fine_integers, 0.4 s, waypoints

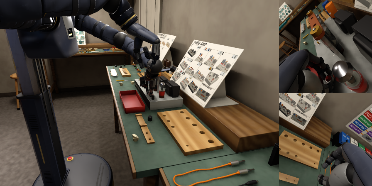R 461 -331 312, 0 0 -100, 100 0 0, 6, tips 15 32 124, 15 62 125, 6 43 74, -10 40 66, -21 39 60. L 513 2 71, -2 10 -99, 16 -98 -10, 13, tips 15 -29 125, 24 -59 126, 6 -55 125, -10 -40 66, -22 -39 60. Base. Camera 402 -915 450, 5 92 -38, 100 -6 0
46117,-33109,31151,22199,22187,-1,613,1486,3161,12437,1528,6222,12534,628,4326,7422,-959,4031,6564,-2106,3872,5986,51331,201,7126,-30295,-2466,173,1336,1517,-2861,12472,2391,-5892,12558,595,-5503,12532,-967,-4008,6571,-2151,-3861,5999,0,0,0

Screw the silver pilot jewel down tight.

46119,-33075,31149,22199,22187,-6,622,1482,3153,12439,1512,6239,12535,619,4332,7396,-963,4038,6564,-2089,3868,5985,51357,227,7058,-29525,7374,-374,0,1633,-4754,11865,2187,-4787,12168,592,-4870,12123,-967,-4008,6321,-2051,-3911,5749,-2,1,1
